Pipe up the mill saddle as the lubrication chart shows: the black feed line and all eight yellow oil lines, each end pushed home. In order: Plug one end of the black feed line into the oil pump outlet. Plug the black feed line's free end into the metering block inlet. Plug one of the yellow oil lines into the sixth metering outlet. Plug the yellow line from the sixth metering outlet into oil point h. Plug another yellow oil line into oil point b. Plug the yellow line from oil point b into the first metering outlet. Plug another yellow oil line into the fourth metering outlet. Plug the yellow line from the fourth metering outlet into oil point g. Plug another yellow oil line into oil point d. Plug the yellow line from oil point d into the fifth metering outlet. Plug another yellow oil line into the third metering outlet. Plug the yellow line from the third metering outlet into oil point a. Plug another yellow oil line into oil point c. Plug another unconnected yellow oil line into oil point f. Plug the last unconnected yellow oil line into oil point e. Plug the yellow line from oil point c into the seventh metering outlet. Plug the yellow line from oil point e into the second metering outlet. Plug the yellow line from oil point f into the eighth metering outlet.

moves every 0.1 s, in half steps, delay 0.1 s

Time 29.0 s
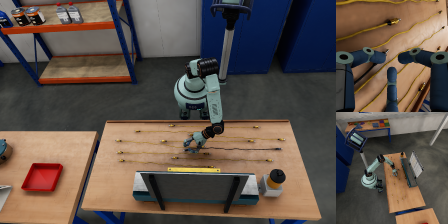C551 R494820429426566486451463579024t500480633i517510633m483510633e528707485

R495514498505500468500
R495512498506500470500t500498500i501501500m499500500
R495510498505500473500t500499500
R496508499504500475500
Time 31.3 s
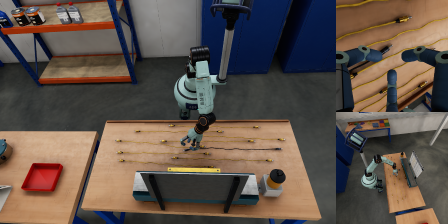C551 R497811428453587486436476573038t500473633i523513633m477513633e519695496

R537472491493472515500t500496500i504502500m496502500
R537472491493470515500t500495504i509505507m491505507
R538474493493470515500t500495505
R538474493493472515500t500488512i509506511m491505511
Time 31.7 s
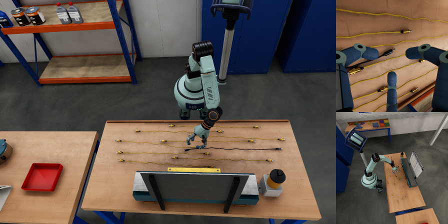C551 R505805426447580471424471559054t500466636i531518637m469518637e524692502

R540472492491472516500t500495506i502502504m498502504
R542478491492470514500t500490506i508505505m492505505
R544482492491470512500t500500501i501500502m499501502
R547490494493468509500t500490502i510505502m490506502
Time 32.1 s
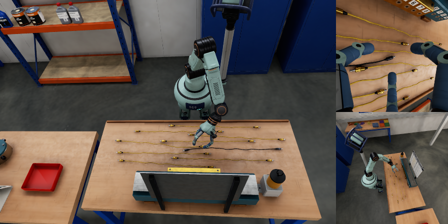C551 R514799424447572455416466543074t500456645i539523645m461523645e527689506

R552496496491468505500t500500501i500500501m500500501
R556498495491466503500t500487501i509505501m491505501
R556498495492466503500t500493500i505503500m495502500
R556500495492468503500t500483500i514508500m486508500
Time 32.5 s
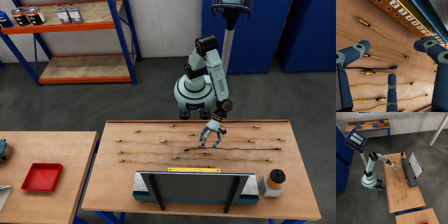C551 R525798422458566438410464523089t500448647i545526647m455526647e529688509

R556500495492468503500t500495500i505503500m495503500
R556500495492468503500t500486500i512507500m488507500
R555498493491466503500t500496500i504502500m496502500
R557500492491466503500t500487499i512507499m488507499
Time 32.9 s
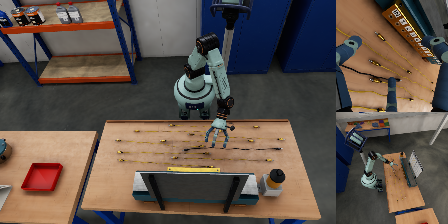C551 R538798420472561426408462503116t500434647i557533647m443533647e531688510

R555502493492468503500t500497499i503502499m497502499
R552502496492472503500t500489500i510506500m490506500
R542502498494476502500t500498500i502501500m498501500
R529502498496482501500t500492500i507504500m493504500
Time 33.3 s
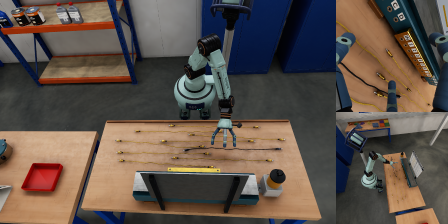C551 R550798419488556418410459485137t500424647i566538647m434538647e533689509

R518502498496486501500
R508502499
hold
hold
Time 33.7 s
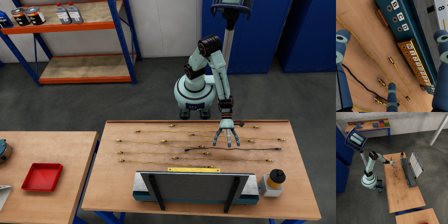C551 R554798418495554416412458478142t500418647i571541647m429541647e533689508

hold
hold
hold
R499500498
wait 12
R511500502500492500500t500503501i496498501m504498501
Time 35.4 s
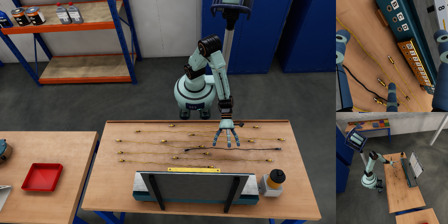C551 R554798418495554416412458478142t500418647i571541647m429541647e533689508

R523500504500484500500t500511504i486492505m514492505
R536504506500476500500t500505500i497498500m503498500
R547508506500468500500t500507498i495497498m505497498
R552508509500466500500t500506498i497498497m503498497
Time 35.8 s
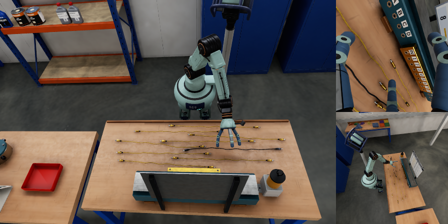C551 R559798419504554416415458469130t500426649i563536650m437536650e533689508

R552502509500466500500t500503500i498499500m502499500
R557502509500464500500t500513502i482490502m518490502
R557506509501464497500t500506499i492496499m508496499
R558506507501464497500t500507498i494497498m505497498
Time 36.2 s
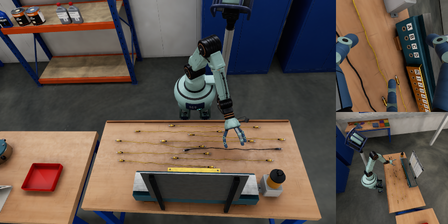C551 R571800421524554420426457448117t500433648i557533648m443533648e533690507

R557504505500464500500t500504498i495497498m504497498
R557508505500462500500t500506499i498498499m502498499
R557510505499464498500t500508500i492495500m508495500
R557510505499464498500t500509500i496497500m504498500
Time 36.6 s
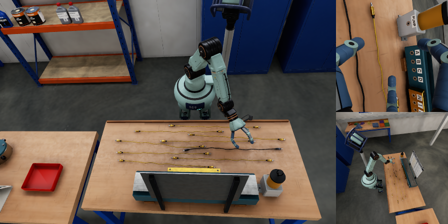C551 R584801423545555429442458431097t500442646i548528647m452528647e534692505

R560508506500464500500t500509501i491495500m509495500
R560508506502464499500t500507500i491495500m510494500
R558508508502464499500t500511500i490494500m510494500
R557508509500464500500t500511500i491495500m510495500
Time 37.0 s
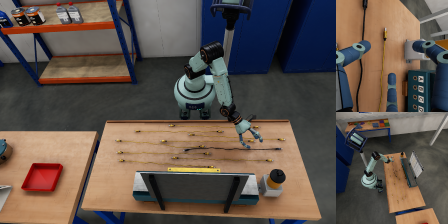C551 R597803424562555443462458418077t500452647i539523647m460523647e536695500

R555506510500464500500t500512500i492495500m508496500
R554504508499464498500t500511500m506497500
R555504505499464498500t500507498i490494497m510494497
R558512502502466499500t500503500i496498500m504498500
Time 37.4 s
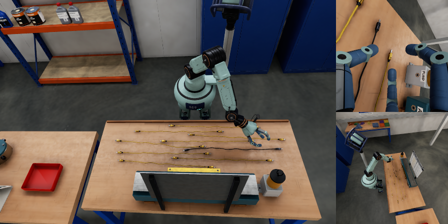C551 R610804427575554462485458411052t500467647i530517647m470517647e539700495

R561522499502468499500t500504501i497498501m503498501
R559538493500472500500t500503501i498499501m502499501
R555550488499474498500t500504500i496498500m504498500
R548552487499478498500t500505500i495498500m504497500
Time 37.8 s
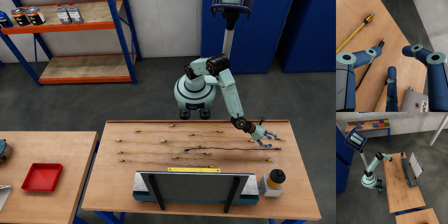C551 R623809427581555481507458409040t500472647i525514647m476514647e544709488

R539546486500482500500t500505500i496498500m504497500
R528532490500488500500t500502499i497498499m503498499
R519520493500492500500t500511495i486491493m515492493
R509510497t500505499i494496498m506497498
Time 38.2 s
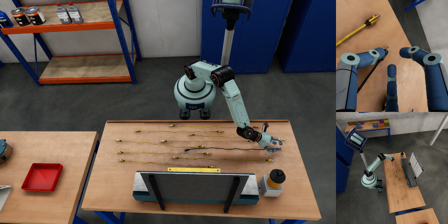C551 R632819425583555492519458411030t500477646i520512646m480511646e550722481

Rt500511496i488493494m512493494
Rt500495503i506504504m494503504
Rm492504504
R502500499t500490503i511507504m489506504
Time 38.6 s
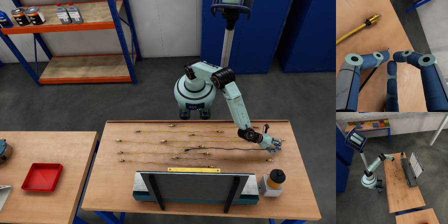C551 R633821424584555494521458411009t500486643i510506642m490506642e550724480

R508508497500496500500
R511516496500494500500t500497500
R509518497
R504514499
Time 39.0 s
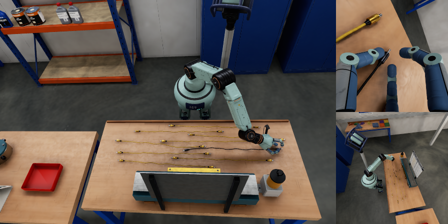C551 R635822424584555496523458412031t500476646i520512646m480512646e551726479

R500510500t500504499i496497499m504498499
R497506499t500503500i498498500m502499500
R497504499t500503499i497498499m504498499
Rt500499501i501501501m499501501
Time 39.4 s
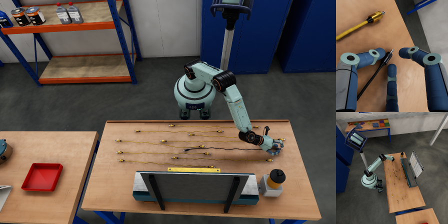C551 R635825424584555496523458412027t500479646i519511646m481511646e552728478

Rt500502499i497498499m503498499
Rt500499501i501501501m499501501
Rt500500501i500500501m499500500
R503502501500498500500t500502499i497498499m503498499
R503506501t500502500i498499500m501499500
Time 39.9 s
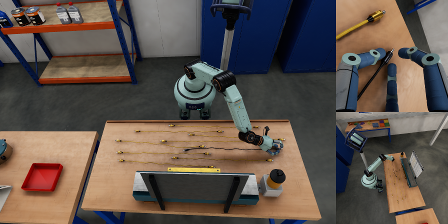C551 R635825424584555496523458412026t500479647i518511647m482510646e552728478

Rt500503499i496498499m504498499
R500504500t500505499i495497498m505497498
Ri494497497m506497497
Rt500498501i502501501m498501501
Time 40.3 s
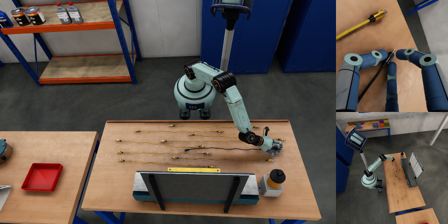C551 R635826424584555497524458412015t500484645i513508645m487508645e552729478

hold
Rm495503503
Rt500497501m498501501
R500504500t500497502
Rt500497502m498500501
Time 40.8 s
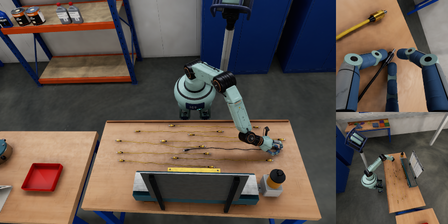C551 R635826424584554497524458412020t500483646i516509646m485509646e552729478

Rt500496502
hold
hold
R500508500t500495501
R500510500
Rt500494502m497500501
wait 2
R500506500t500493503m496500501
R500502500t500500502i496498500m502497501
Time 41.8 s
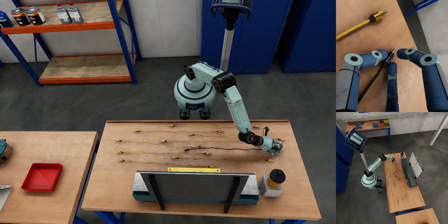C551 R635826424584554497523458412020t500483646i516509646m485510646e552729478

Rt500503501m503497500
R503504501t500505500i496498500m504497500
Rt500506500i496498500m505497500
Rt500499500i496498500m500499500
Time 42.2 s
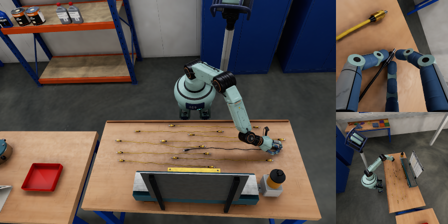C551 R635826424584555497524458412014t500485647i513507646m487508647e552729478

Rt500499500i496497500m500499499
Ri496497500
Ri496497500
Ri495498500
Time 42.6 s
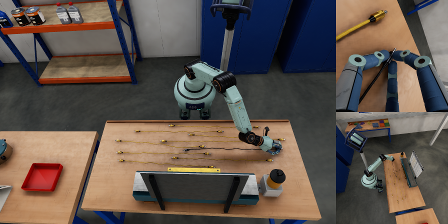C551 R635826424584555497524458412010t500486647i508505647m487509647e552729478

R500500500t500503499i497499498m504496498
R500496500t500506498i495497496m508494496
R499492498
R499488498t500504499i498499499m504496498
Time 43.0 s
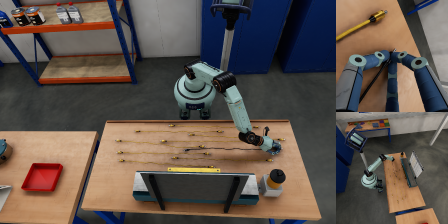C551 R635826424584555497524458412005t500487646i504502645m489508646e552729478

R500488500t500502499i499500500
R500486500
R500486500t500504501i500500502m502499501
R501486502
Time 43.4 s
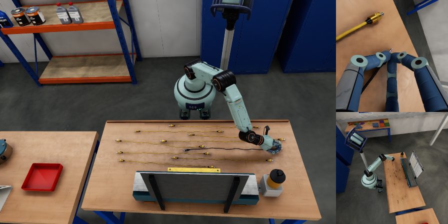C551 R635823424584555497524458412001t500489646i504502645m491505646e552727479

R501486502t500505500m503498501
Rt500506499m505497500
Rt500504499m504498499
Rt500507497i494495496m507497496
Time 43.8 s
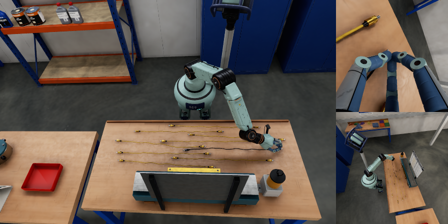C551 R635820424584555497524458412000t500492648i505504648m491505648e551725479

Rt500508496i492494495m509495495
Rt500509495i491494494m509495494
R500500500500498500500t500508496i492494495m509495495
R502502499500496500500t500502498i497497497m504498497
R502506499500494500500t500492499i507503499m495503499
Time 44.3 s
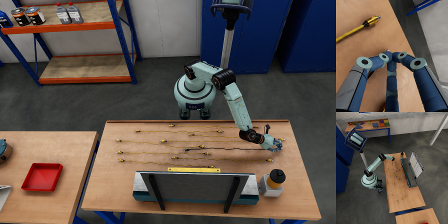C551 R635821424584555498525458412000t500493648i504504647m492504647e551726479

R502512499t500486499i514507499m489507499
R499516498
R499516498t500492500
R499512498
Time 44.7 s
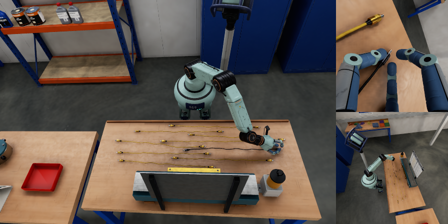C551 R636823424584555500527458413023t500480647i516510646m483509646e552728478

hold
R500502500
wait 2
R500504500
R501508502
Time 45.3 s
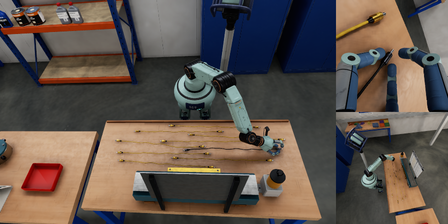C551 R636825424584555499527458413027t500478647i518511646m481511646e552729478

R500510500
hold
R501506497
Rt500504501i497498501m503498501
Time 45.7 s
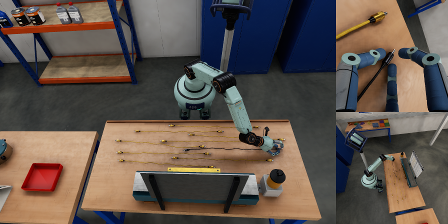C551 R636825424584554499527458413026t500479646i518511646m482511646e552730477

hold
Rt500504500i496497500m503497500
Rt500505500i495497499m504497500
Rt500505500i495497500m504497500
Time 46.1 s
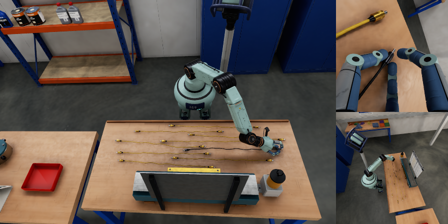C551 R636826423584555499527458413019t500484646i516509647m485509647e552730477

Rt500504500i495497500m504497500
Rt500499500i496498500m499499500
Ri495497500
Ri495497500
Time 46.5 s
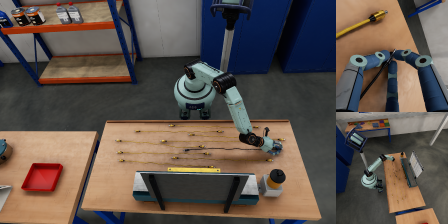C551 R636826423584555499527458413011t500487647i510506647m488509647e552730477

Ri495497500
Rt500506497i492496495m508494496
Rt500517491i481489484m522487486
R499498503t500526484i472484473m532481474
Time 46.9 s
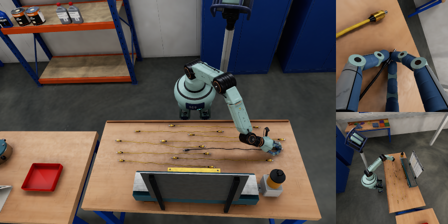C551 R636826423584555499527458413007t500486646i505503646m487508647e552730477

R499498503t500526483i473484473m529480473
R502498499t500522486i477487478m522482479
Rt500518489i480489483m518485484
R502498499t500500502i507504505m496497504
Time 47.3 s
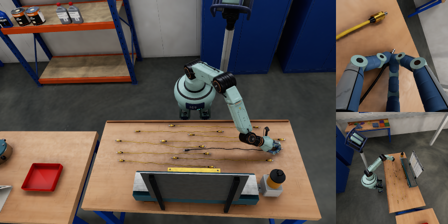C551 R636825424584555499527458413000t500491644i500500642m497506643e552730477

hold
Rt500502501m498496502
Rt500506500m502494501
Ri501501500m500497499
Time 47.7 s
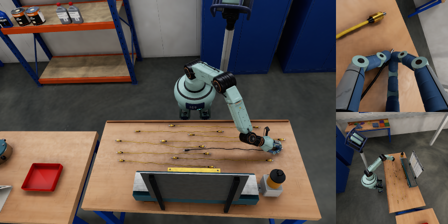C551 R636825424584555499527458413002t500489647i506503646m493507647e552730477

Rt500506497i493497497m506494496
Rt500515490i480488486m519486485
Rt500524482i470482473m530479472
Rt500527479i468481468m532478467
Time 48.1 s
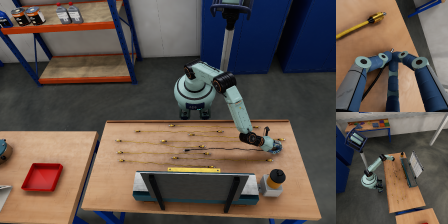C551 R636825424584555499527458413000t500492647i505503646m495507647e552730477

Rt500526480m530479469
Rt500525481i467483469m529481470
R500496500t500520486i472486476m523484477
R498488501t500510493i484493489m512491490
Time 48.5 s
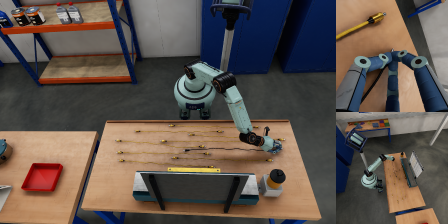C551 R636825424584555499527458413000t500494645i506501646m497504645e552730477

R501482502499498509500t500488500i508507499m488505500
R504480501499498522500t500481501i516512501m481509502
R508482499501500532500t500486502i513510502m485507502
R506484500500500536500t500489501i511507502m489506502
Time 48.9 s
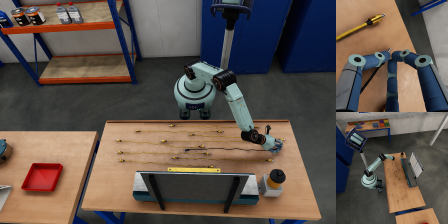C551 R636822424579561500530460413012t500484645i511506645m489507645e553726480

R506484500500500536500t500491500i510506500m490506500
R508486499500500534500t500489500i510506500m490506500
R508486499499500532500t500490500i510506500m490506500
R506488498500502528500t500491501i508505501m492504501
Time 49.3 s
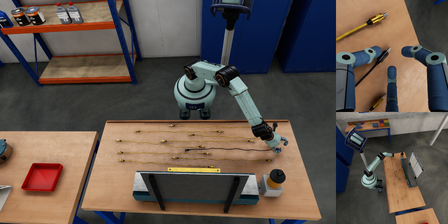C551 R637819424561579500540470413044t500469646i525515646m474515646e557723484

R504492501500502523500t500490500i510506500m490506500
R503496501500500517500t500489500i511506500m489506500
R501498502
hold
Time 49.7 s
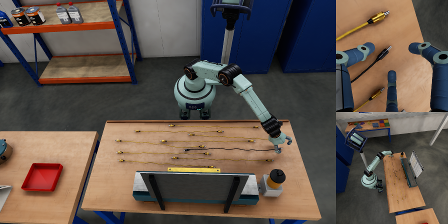C551 R638818424547588500544477413070t500456647i537521647m463521647e561724486

R500500500501500502500
Rt500499500
hold
hold
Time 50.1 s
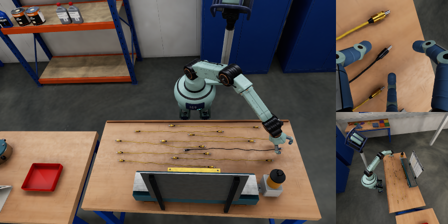C551 R638817424545589500544477413079t500452647i541524647m459524647e561724486

Rt500497501i503502501m497502501
Rt500487502i511506502m489506502
Rt500479502i521512502m479512502
Rt500474500i524514499m476514499
Rt500480498i519511497m481511497
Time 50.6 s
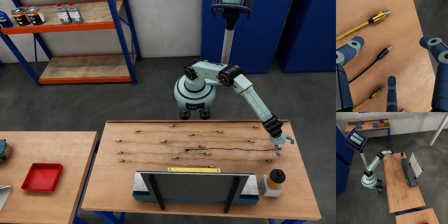C551 R638817424545589500544477413115t500435649i557533649m443533649e561724486

Rt500488498i510506498
Rt500494498
Rt500498499m499501500
Rt500502500i498499500m502499500
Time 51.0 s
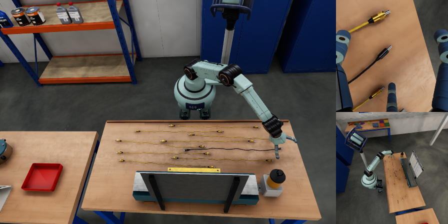C551 R638817424545589500544477413142t500418647i571541647m429541646e561724486

R500504500500490500500t500515500i489494500m511494500
R503508501500478500500t500513500
R504510499500480500500t500510499i491495499m510495499
R501512497t500505500i491495500m510494500
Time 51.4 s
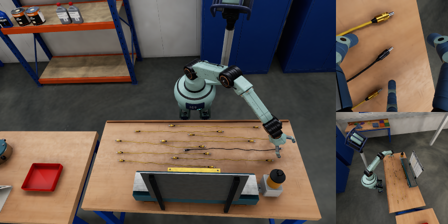C551 R638818424545589504553477418123t500431647i561535647m439535647e562726485

R501514497t500504500i491495500m510494500
R502512499t500504500i490494500m511494500
R502514499t500506500i491495500m510494500
R500516500t500508500i490494500m510494500
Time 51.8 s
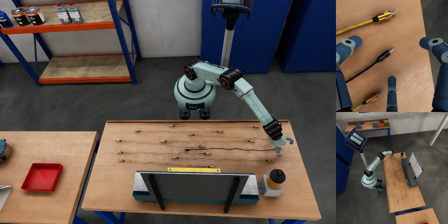C551 R638821424545589505554477419102t500437647i550529647m452528646e562729483

R499516498t500508500i490494500m511494498
R500514500t500509500i490494497m510494494
R500514500t500508500i490494492m510494490
R502518499t500510500i490494488m511494488
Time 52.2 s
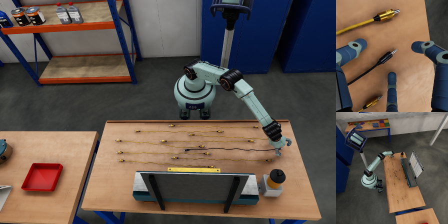C551 R638824424545589506554478419076t500446647i538522645m465520643e563731483

R504518499t500512497i490494489m510494492
R505518496t500512495i490494493m510494496
Rt500512493i491495497
Rt500512491i495497499
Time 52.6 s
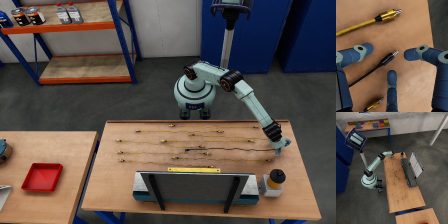C551 R638826424544589507554479419048t500459642i525514633m477513633e563732482

Rt500513492i496498500m502499500
Rt500510494
Rt500507497
Rt500505499
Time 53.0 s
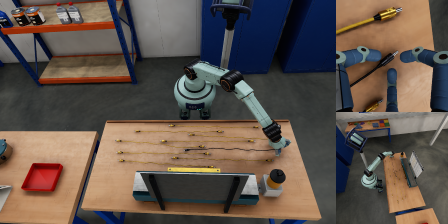C551 R639826424545589505554478419033t500473633i520512633m480511633e563732482

Rt500495502i496498498m504498498
Rt500502500i500500499m501500500
R498502501500498500500i501500500
R494506502m498501501
